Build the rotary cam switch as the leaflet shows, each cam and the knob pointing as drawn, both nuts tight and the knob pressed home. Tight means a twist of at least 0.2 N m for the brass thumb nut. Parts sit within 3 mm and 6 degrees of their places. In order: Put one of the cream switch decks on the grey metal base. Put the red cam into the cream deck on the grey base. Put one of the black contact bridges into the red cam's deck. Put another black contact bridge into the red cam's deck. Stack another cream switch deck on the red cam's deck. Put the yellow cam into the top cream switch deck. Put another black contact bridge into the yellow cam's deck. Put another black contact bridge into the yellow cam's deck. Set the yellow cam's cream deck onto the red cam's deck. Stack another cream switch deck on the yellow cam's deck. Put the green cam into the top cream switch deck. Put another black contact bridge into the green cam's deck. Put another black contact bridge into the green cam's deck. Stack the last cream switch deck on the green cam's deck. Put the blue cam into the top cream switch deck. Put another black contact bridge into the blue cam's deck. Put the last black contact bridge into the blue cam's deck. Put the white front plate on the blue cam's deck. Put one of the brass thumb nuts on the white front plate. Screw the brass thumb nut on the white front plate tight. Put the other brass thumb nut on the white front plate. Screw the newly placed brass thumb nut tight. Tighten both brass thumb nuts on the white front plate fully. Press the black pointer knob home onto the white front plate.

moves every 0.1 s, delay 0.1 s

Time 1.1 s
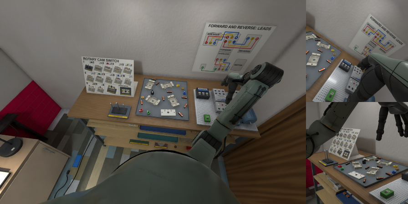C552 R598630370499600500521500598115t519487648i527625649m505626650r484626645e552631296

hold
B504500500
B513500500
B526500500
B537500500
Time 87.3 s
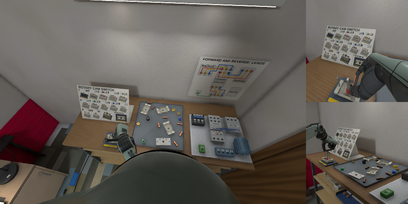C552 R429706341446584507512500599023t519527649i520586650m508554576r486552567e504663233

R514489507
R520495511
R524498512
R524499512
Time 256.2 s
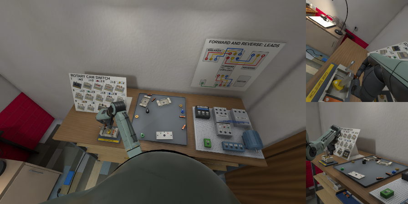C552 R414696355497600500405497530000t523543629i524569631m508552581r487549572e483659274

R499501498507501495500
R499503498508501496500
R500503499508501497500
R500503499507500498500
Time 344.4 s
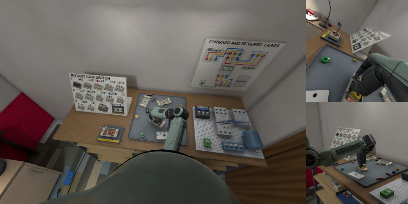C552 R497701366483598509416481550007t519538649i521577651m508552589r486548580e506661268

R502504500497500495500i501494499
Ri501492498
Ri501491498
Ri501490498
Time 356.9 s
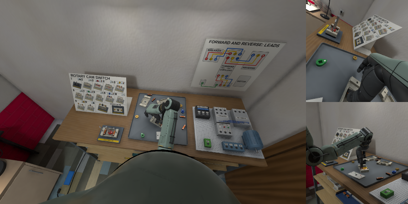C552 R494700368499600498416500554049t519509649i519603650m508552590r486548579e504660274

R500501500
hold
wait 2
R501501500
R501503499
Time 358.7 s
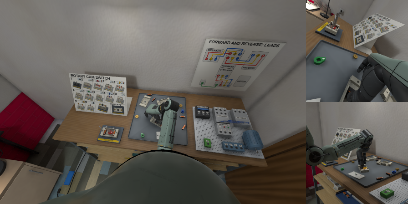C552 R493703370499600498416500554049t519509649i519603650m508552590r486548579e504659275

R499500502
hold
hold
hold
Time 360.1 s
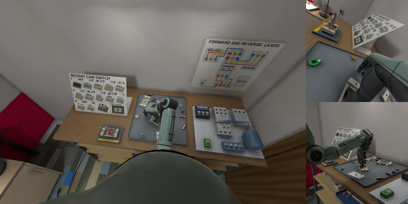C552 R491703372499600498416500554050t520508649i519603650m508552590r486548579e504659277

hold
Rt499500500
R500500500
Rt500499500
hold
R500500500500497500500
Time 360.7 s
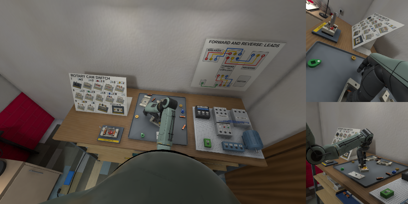C552 R491702373499600498416500554049t519510649i519603650m508552590r486548579e504659277

R500500499500494500500
R501500499500493500500
R501500499500494500500
R500500500500495500500
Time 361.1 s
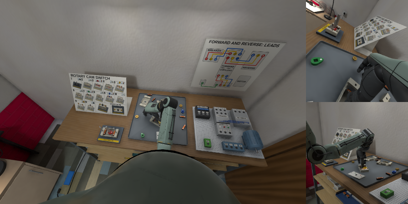C552 R491702372500600499412500547049t519509648i519603650m508552590r486548579e504658279

R499499500500495500500
R498499501
R498499501
R498499500
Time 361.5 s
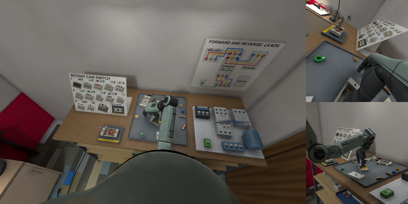C552 R491702372500600499409500542049t519509648i519603650m508552590r486548579e505657280

R498499500
R498500501
R498499501
R498499501
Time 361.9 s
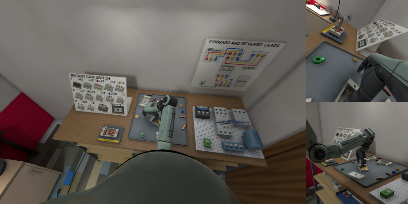C552 R490702373500600499409500542049t520509648i519603650m508552590r486548579e504657281

R498499501
hold
R499500500
hold
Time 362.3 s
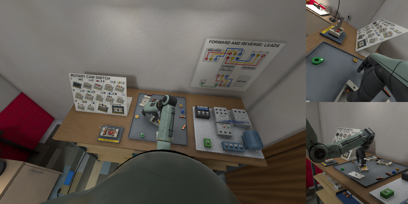C552 R489701373500600499409500542049t520509648i519603650m508552590r486548579e504657281

hold
R500501500
hold
R500502500
R499502501
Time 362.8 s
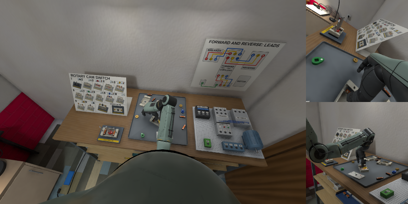C552 R489702373500600499409500542050t520509648i519603650m508552590r486548579e504657281

hold
R498500501
R498499501
R498499501t499502501
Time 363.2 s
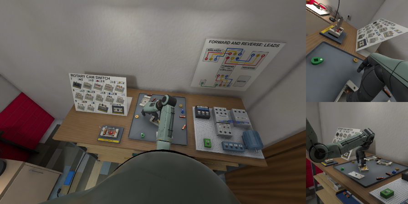C552 R488702374500600498409500542051t520507648i519603650m508552590r486548579e504657281

R498499501t499503501
R499498501
R499498501t500503500
R499499500
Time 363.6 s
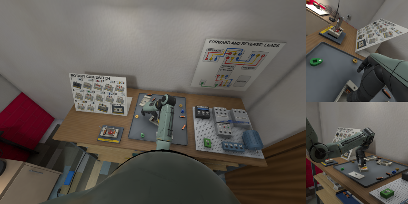C552 R488701374500600499409500542050t519509649i519603650m508552590r486548579e504657282

R498499500
hold
hold
hold
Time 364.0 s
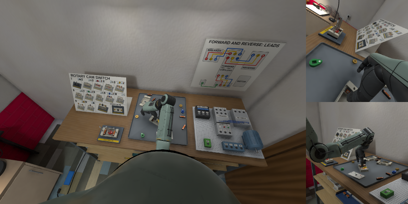C552 R487701374500600499409500542049t519509649i519603650m508552590r486548579e504657282

Rt501501499
R499499501
hold
R499499501
R499499501t500499501
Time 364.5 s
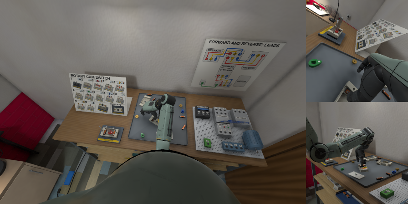C552 R487701374500600499409500542048t520510648i519603650m508552590r486548579e504657282

R499499501
R499499501
R498500501
R498500501
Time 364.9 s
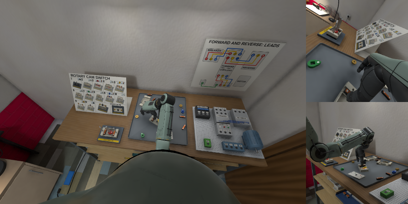C552 R486700375500600499409500542050t520509649i519603650m508552590r486548579e503657282

R498499501
R498499501
R498500501
R498500501
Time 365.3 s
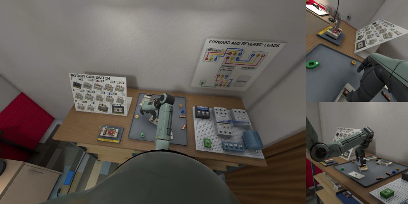C552 R486700375500600499409500542050t520509649i519603650m508552590r486548579e503657283

hold
R499500501
hold
hold
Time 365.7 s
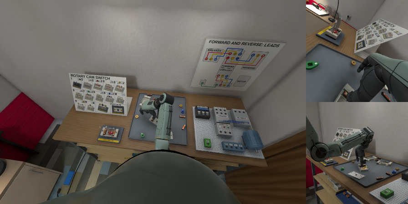C552 R485700376500600499409500542050t520509649i519603650m508552590r486548579e503657283

hold
R501496499
R502492499i500499500
R504493499t499504500i500496500
R505495499
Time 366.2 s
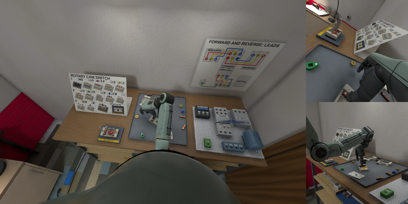C552 R486698375500600499409500542049t520509649i519602650m508552590r486548579e503656283

R506496498t500503500i500496500
R507497497t500504500i500495500
R509499496t500507500i500495500
R510500496t500505500i500495500
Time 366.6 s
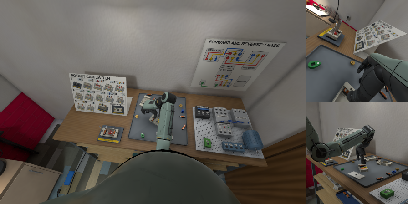C552 R488697374500600499409500542043t519513649i519598650m508552590r486548579e504657283

R510500496t500506500i500495500
R511499496t500505500i500495500
R512500496t500507500i500494500
R512500496i500493500
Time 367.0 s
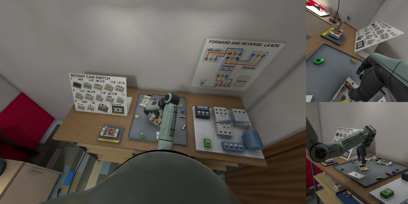C552 R493697373499600499409500542033t519520649i519591650m508552590r486548579e506657282

R511501495t500506500
R511501495t500505500i500494500
R512501496500500499500t501508500i501494500
R512501496i501493500
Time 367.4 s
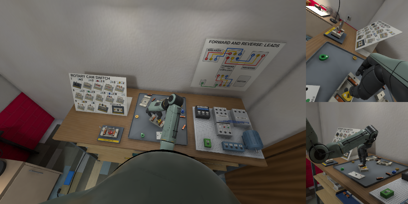C552 R498697371499600499409500542022t519527649i520585650m508552590r486548579e507657280

R511502496t500506500i501494500
R510502496t500506500i501493500
R509502497t500505500i501494500
R508502497t500506500i501494500
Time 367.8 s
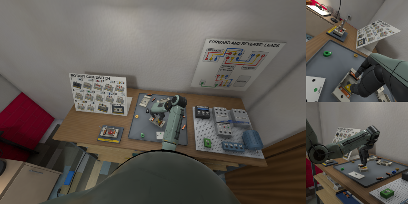C552 R503698369500600499409500542011t520534649i521577650m508552590r486548579e508657279

R506502498t499506500i500494500
R505502498t499506500i500495500
R504501499t500503499i500498499
R502501499t501508498i501493498m500500498r500500499
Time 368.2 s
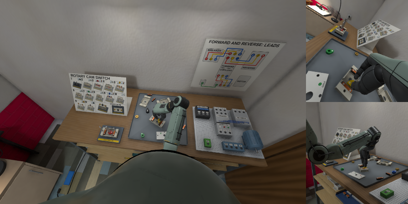C552 R506699368500600499409501542000t519542649i521569651m508552590r486548579e509657279

R501501499t500503499i500498499m499500500r500500501
Rt501506499i501494499m500500499r500500499
Rt501509497i502491497m500500496r500500496
Rt501512496i502488496r500500496
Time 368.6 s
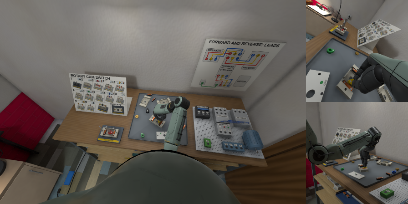C552 R506699367500600499409501542000t520547648i522565649m508552589r486548579e509658279

R500500501t499497501i499504501m500500502r500500502
R500501501
R500503500
R500504500
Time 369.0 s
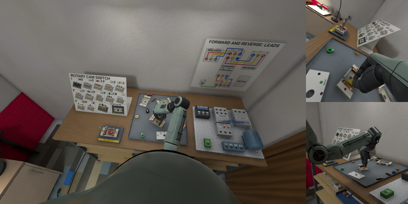C552 R506699368500600499409501542000t519546648i522566650m508552589r486548579e509658279

R500503500
R499502500
R499502500
R500502500
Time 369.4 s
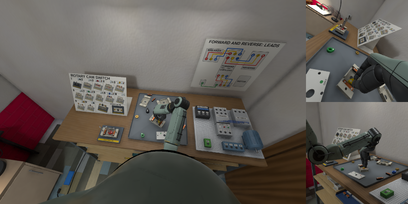C552 R506700368500600499409501542000t519545649i522567650m508552590r486548580e509658279

hold
hold
R500501500500502500500
R499501499500504500500
R498501499500506500500
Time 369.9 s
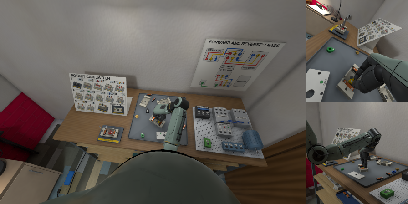C552 R506701368500600499410501544000t519545649i522567650m508552590r486548580e509658278

R498501499500507500500t501499500i500501501
R497501499500507500500
R497501499500507500500
R497501500500508500500
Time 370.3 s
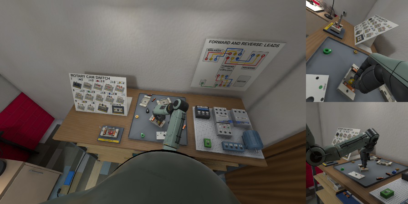C552 R505701367500600499415501552000t519545649i522567650m508552590r486548580e508659275

R497501500500508500500
R498501499500507500500
R498501499500507500500
R497501499500506500500i499502500
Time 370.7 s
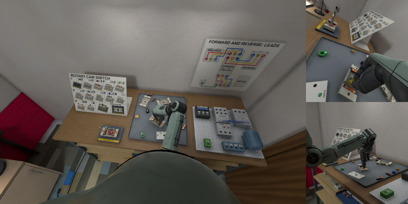C552 R505701367500600499421501562000t520545649i522567650m508552590r486548580e506660272

R497501499500504500500
R499501500500502500500t500501500
hold
hold
